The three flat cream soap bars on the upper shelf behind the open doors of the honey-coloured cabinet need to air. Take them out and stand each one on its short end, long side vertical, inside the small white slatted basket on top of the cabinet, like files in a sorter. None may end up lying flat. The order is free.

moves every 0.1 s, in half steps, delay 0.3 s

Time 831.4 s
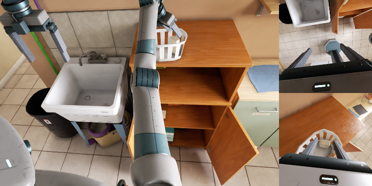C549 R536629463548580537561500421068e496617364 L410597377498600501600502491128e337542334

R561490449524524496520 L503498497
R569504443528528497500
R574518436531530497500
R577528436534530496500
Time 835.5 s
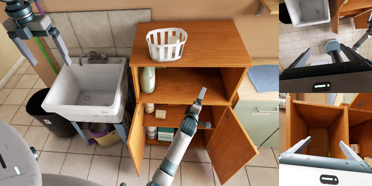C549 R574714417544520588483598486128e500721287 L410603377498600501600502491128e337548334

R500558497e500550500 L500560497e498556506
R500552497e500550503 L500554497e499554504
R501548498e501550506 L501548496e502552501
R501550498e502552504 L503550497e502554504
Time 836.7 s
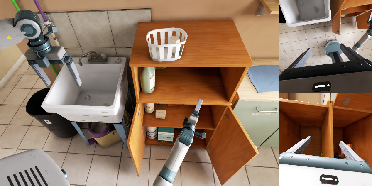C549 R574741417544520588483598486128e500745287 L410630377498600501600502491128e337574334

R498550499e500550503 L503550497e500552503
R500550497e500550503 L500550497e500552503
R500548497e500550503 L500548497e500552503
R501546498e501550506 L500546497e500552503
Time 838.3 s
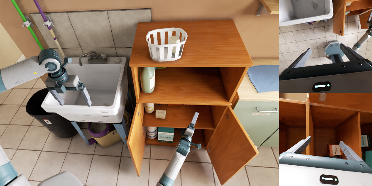C549 R574778417544520588483598486128e500783287 L410667377498600501600502491128e337612334

R500548497e500550503 L500546497e502552501
R501548498e500550503 L501548498e502552501
R501548498e500550503 L501548498e502552501
R500550500e500550503 L501550498e500554503
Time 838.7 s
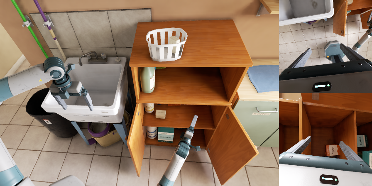C549 R574786417544520588483598486128e500790287 L410675377498600501600502491128e337619335

R500548500e500550503 L500548497e500554503
R498548499e500550503 L500548497e500554503
R500548497e500550503 L500548497e502552501
R500544497e500550503 L501546498e502550501
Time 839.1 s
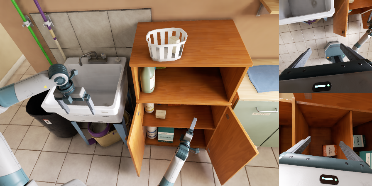C549 R574795417544520588483598486128e500799287 L410684377498600501600502491128e337627334

R501540498e501548506 L501540498e503548500
R501530498e501542506 L501532498e503542500
R501522498e501530506 L500522497e503532500
R501514498e500518503 L500514497e502520501
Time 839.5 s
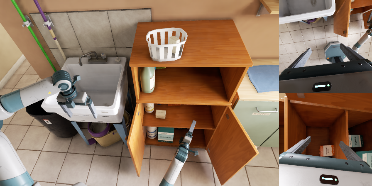C549 R574803417544520588483598486128e500808287 L410693377498600501600502491128e337636334

Re500508503
hold
hold
R498500499
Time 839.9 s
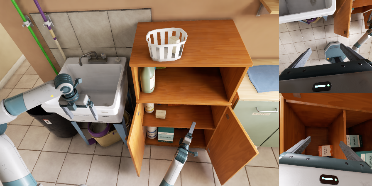C549 R574807417544520588483598487128e500814288 L410697377498600501600502491128e337642334

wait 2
R501500498
R501508498e502508501 L500508497e500510503
R501522498e502522501 L500522497e500524503
R498538499e502538501 L501538498e500540503
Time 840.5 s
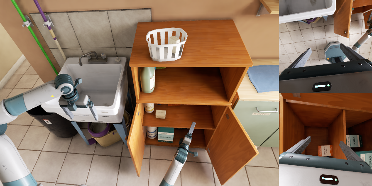C549 R574807417544520588483598486128e500815288 L410697377498600501600502491128e338642334

R500552500e502548501 L501552498e499552504
R500562500e501552498 L501562498e498558506
R501558498e500552500 L501558498e499558504
R500556497e500552500 L500556497e499556504
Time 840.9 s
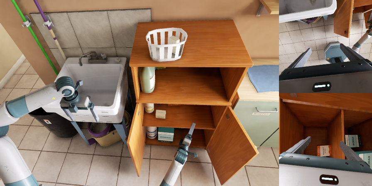C549 R574812417544520588483598486128e500818287 L410702377498600501600502491128e337646334

R500550497e500550503 L500550497e500554503
R500550500e500550503 L500550497e500552503
R500546500e502550504 L501546498e502552501
R500548500e500550503 L501548498e502552501
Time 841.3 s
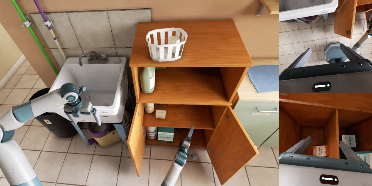C549 R574823417544520588483598487128e500827287 L410712377498600501600502491128e337655335

R501544498e500550503 L501544498e502550501
R501534498e501548506 L501536498e504546498
R501520498e501532506 Le503532500
Re499516504
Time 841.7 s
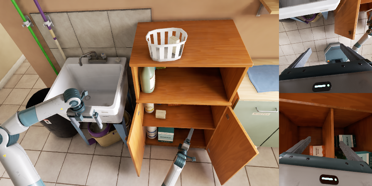C549 R574832417544520588483598486128e500836287 L410721377498600501600502491128e337664334

hold
L500500497
hold
R498498499
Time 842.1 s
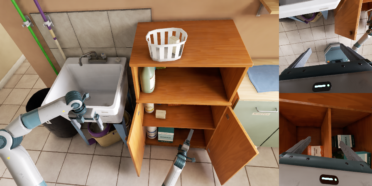C549 R574835417544520588483598487128e500842288 L410724377498600501600502491128e338670334

R498500499
R495506506501496506500
R489518517502490514500
R482530529502482522500
R476538537502476530500
R473540540502474535500
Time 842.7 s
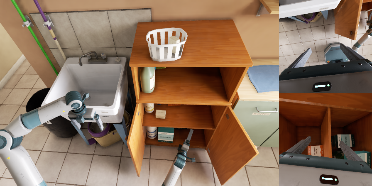C549 R573836417543521588481597486128e500842288 L410725377498600501600502491128e338670334

R472538539501474537500
R472532534501474534500
R475524528499476530500e581488501
R477516522499480527500e569486504
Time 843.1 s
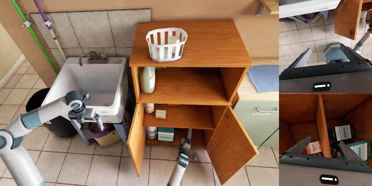C549 R569843424526525593466593484128e511842287 L410725377498600501600502491128e338670334

R477510520498482524500
R478504518498484522500
R479498517498486519500
R480492515498488519500
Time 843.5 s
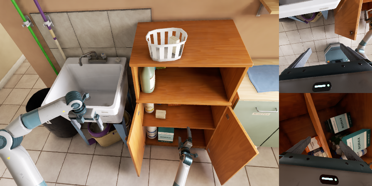C549 R564847430507529595450584478128e526840288 L410725377498600501600502491128e338670334

R479484514497488520500
R474472513497486523500
R471460510496486527500
R463448508495486535500
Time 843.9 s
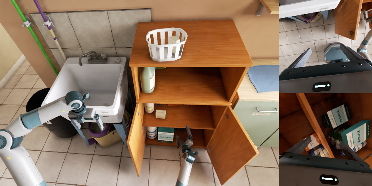C549 R561847432498531595444578473128e530838290 L410725377498600501600502491128e338670334

R454436509494486539500
R450436514492486539500
R452444518488488537500
R456456523487490536500
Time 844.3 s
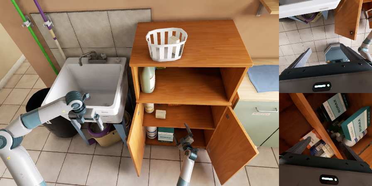C549 R555840434484532594433566466128e533836293 L410725377498600501600502491128e338670334

R454468525485490534500
R452476531481490533500
R450482537478488534500
R444490547475488534500
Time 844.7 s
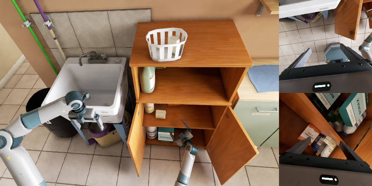C549 R547831438471533590422547457128e534833301 L410725377498600501600502491128e338670334

R439502556474488533500
R432512566471488530500
R428520573470488527500
R436520570477492520500
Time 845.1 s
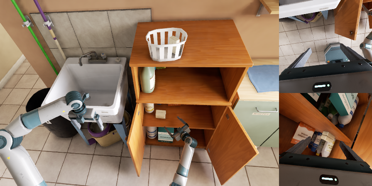C549 R538829445457537582418523447128e534827312 L410725377498600501600502491128e338670334

R447518560486496512500
R467512538493498505500
hold
hold
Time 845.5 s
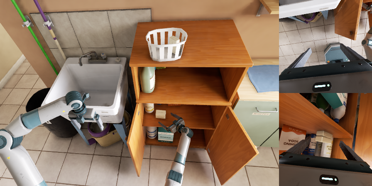C549 R526833457446542573420501440128e532815328 L410725377498600501600502491128e337670334

hold
hold
R489508514
R479516529
R472524539500502500500
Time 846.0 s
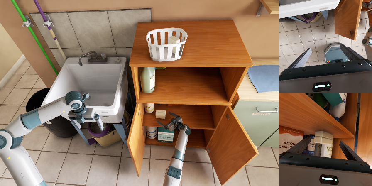C549 R523834461445542572421499439128e530811333 L410725377498600501600502491128e337670334

R469526539
R471526536
R476518530
R484510507500504497500
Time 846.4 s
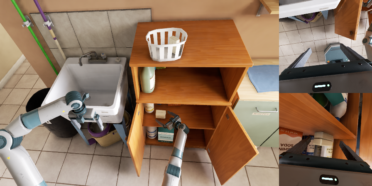C549 R520838466445542572420499440128e528806338 L410725377498600501600502491128e337670334

R487504484500506497500
R489500468498510499500
R490498461500510500500
R489498460502510501500
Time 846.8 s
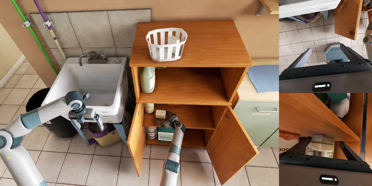C549 R516841471446542573420499440128e527802341 L410725377498600501600502491128e337670334

R486496460502510501500
R482496462500510500500
R479496465500510500500
R478496467500508500500
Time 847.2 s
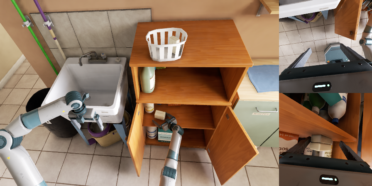C549 R514841465450543575416500445128e522814332 L410725377498600501600502491128e337670334

R477496468502508501500
R475496470502508501500
R478496477502508501500e478524472
R490494490500502500500
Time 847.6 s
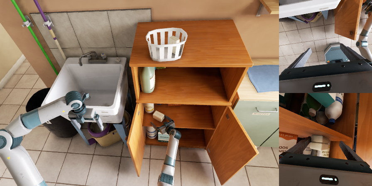C549 R511841459455543578413500450128e517822324 L410725377498600501600502491128e337670334

R509492505500494500500
R516486515500486500500
R516482518500482500500
R512480517500480500500
